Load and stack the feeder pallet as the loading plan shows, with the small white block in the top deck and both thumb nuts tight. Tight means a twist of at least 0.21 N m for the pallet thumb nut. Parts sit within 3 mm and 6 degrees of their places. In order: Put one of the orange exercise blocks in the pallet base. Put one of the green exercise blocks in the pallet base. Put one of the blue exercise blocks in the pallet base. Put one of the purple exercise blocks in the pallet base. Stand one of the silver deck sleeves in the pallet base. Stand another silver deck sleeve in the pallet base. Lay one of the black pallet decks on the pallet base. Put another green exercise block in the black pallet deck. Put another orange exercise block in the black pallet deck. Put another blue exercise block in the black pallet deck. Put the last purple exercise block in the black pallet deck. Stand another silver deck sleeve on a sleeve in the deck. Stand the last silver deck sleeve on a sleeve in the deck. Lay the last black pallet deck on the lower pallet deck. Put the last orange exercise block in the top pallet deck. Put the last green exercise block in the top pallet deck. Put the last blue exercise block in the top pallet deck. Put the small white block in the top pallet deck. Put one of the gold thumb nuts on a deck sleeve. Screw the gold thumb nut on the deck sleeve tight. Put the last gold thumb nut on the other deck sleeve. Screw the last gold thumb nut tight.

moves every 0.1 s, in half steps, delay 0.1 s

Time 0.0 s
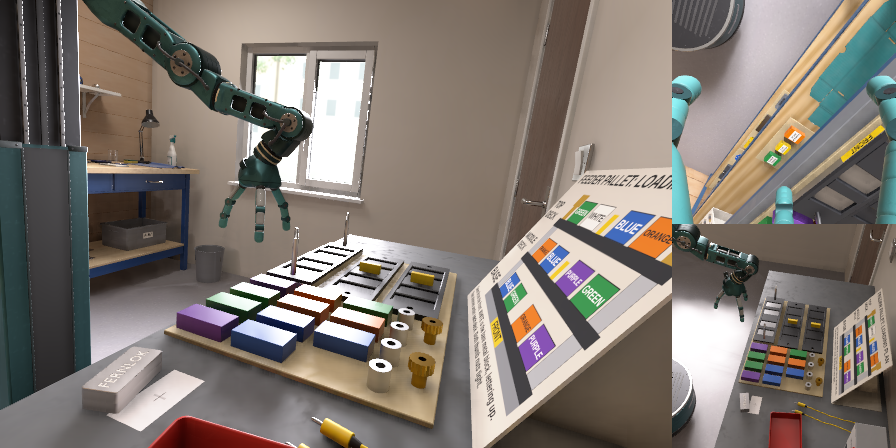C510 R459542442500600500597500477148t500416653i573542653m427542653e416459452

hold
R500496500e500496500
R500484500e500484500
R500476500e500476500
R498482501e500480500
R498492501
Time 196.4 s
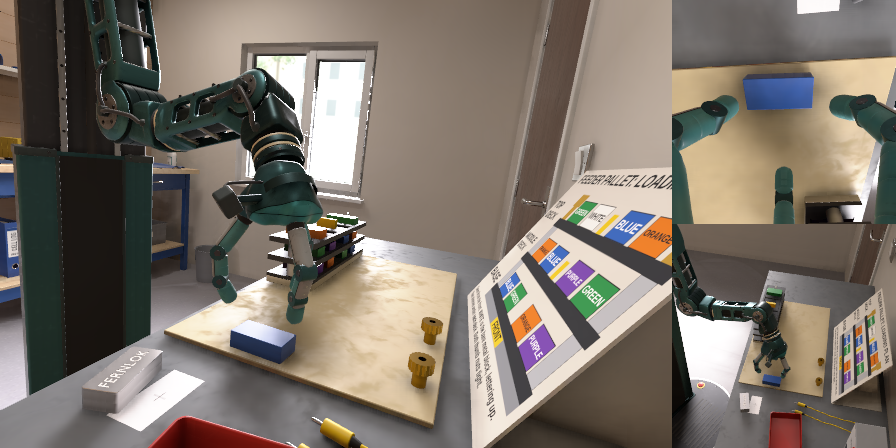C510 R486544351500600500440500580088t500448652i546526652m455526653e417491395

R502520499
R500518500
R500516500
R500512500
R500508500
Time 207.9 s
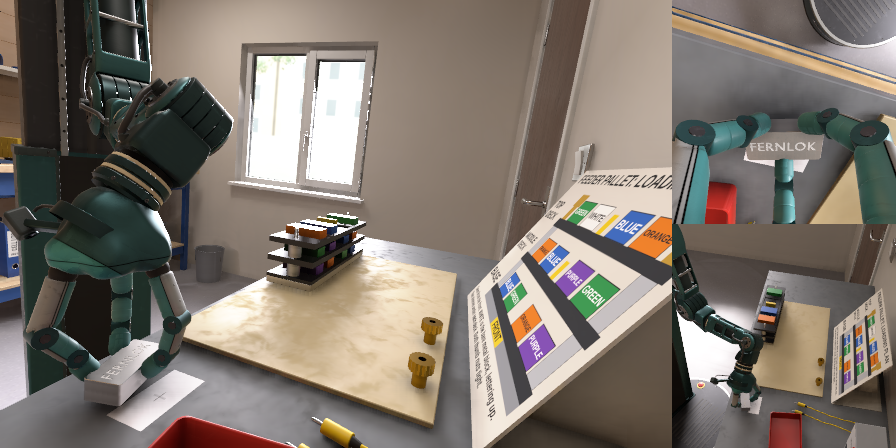C510 R453551325500600500555500583036t500478651i520511650m471517653e417490387

R529458568500482500500i489499496m520489492
R536458585500476500500i489499496m520489492
R540458594500472500500t499505498i488499496m520489492
R540460596502470499500t499505498i488500496m520489492
R540462596502470499500t499505498i488500496m520489492
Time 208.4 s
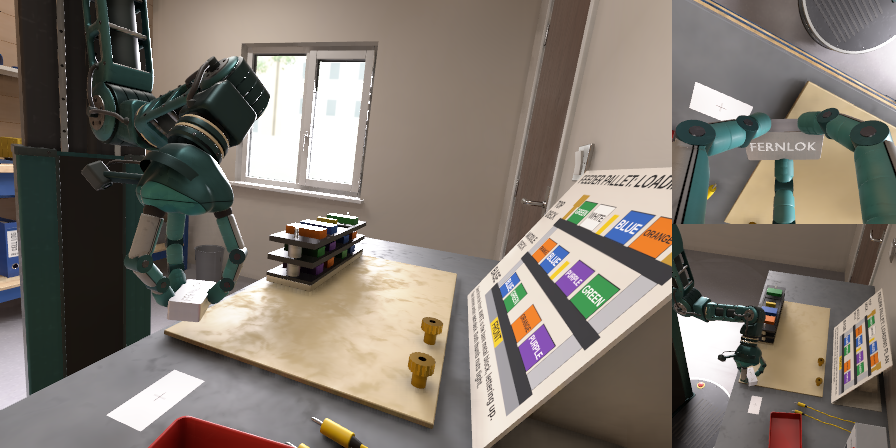C510 R462540346500600499537501593036t500478651i520511650m471517653e413492396

R540464596502468499500t499505498i489500497m520489492
R540466596502466499500t499505498i489501497m520489492
R541466598503466501500t499505498i489501497m520489492
R541466598503468501500t499505498i488501496m521489491
R543468597502468499500t499504498i488502496
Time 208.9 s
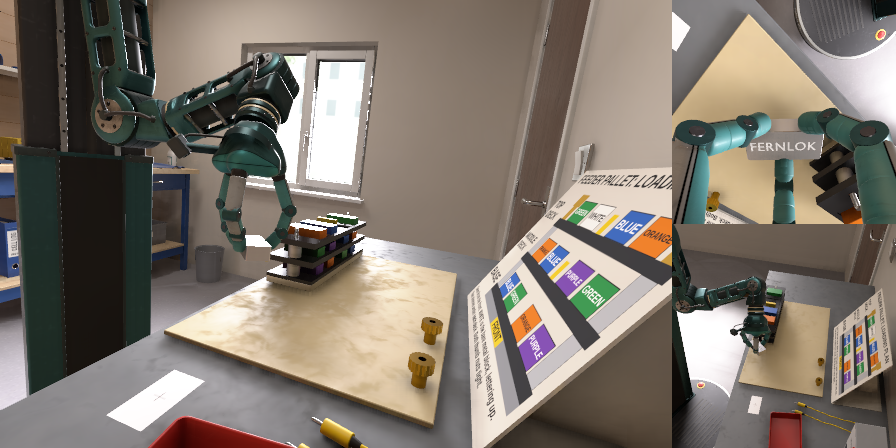C510 R472530373500600499508501600036t500478651i520511651m471517653e411492401

R541470598502466499500t499504498i489502496
R541472598502466499500t499504498i489502496
R544474599502466499500t499504498i489502496
R544478601502468499500t499504498i489502497
R546484600502468499500t499504498i489502497
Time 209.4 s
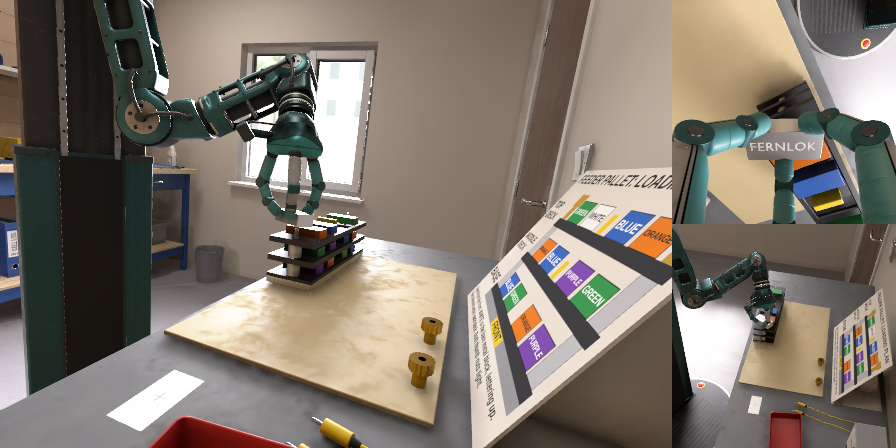C510 R483523399500600499477501597036t500478650i520511650m471517652e418491406

R546488600503468501500t499504498i489502497
R544490601503470501500t499504499i489502497
R545494603502470499500t499504499i489502497
R543504597502472499500t499504499i489502497
R539514586502474499500t499504498i489502497
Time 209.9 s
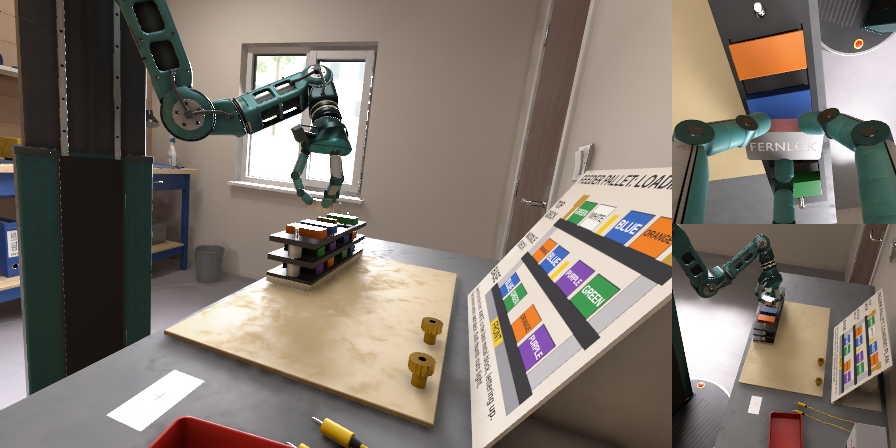C510 R495521427500600499450500586036t500478651i520512650m471517652e429487416

R530524566501478497500t499504498i489502497m521488491
R519534542501482497500t499504498i489502497
R509532520502488499500t499504499i489502497
Rt499504499i489502497
Rt499504499i489502497
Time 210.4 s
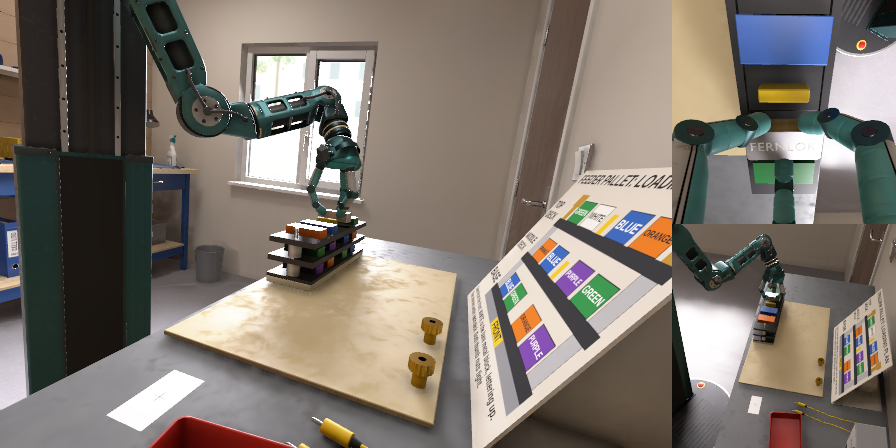C510 R501528440500600499436500577036t500477651i520512650m471517652e434484422

Rt499504498i489502497
Rt499504498i489502497
R499502498t499504498i489502497
R499508498t499504498i489502497
R499512498500502500500t499504499i489502498
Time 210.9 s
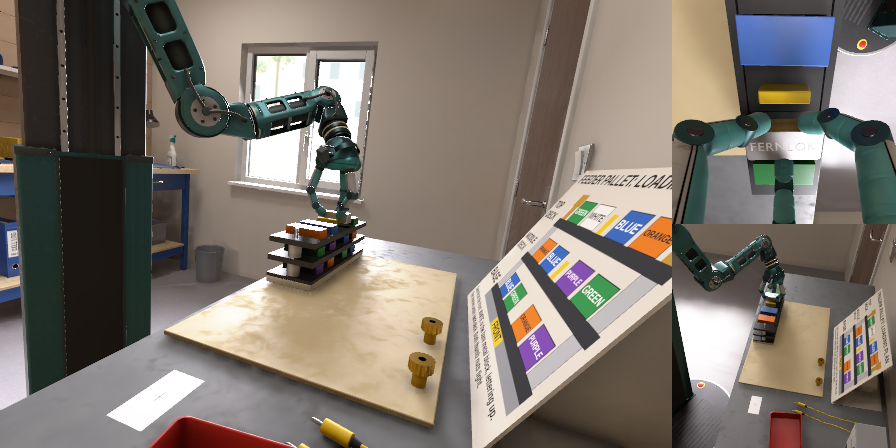C510 R501528440500600500436500577036t500478651i520512650m471517652e433485422

R499512498t499504499i489502498
R499512498t499504499i489502497
R500512500t499504498i489502496
R500508500t499504498i489502496
Rt499504499i488502497
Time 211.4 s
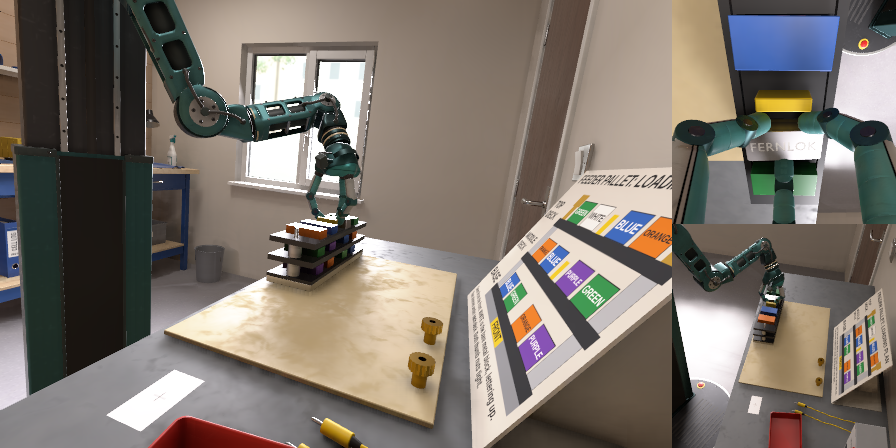C510 R501531440500600500437500578036t500477651i520511651m471517652e433485422

R500502500t499504499i489502497
Rt499504499i489502497
Rt499504498i489502497
Rt499502499i495501498m511494496
R500500500t500501500i499500500m501500500
Rt500499500i501500500m499500500
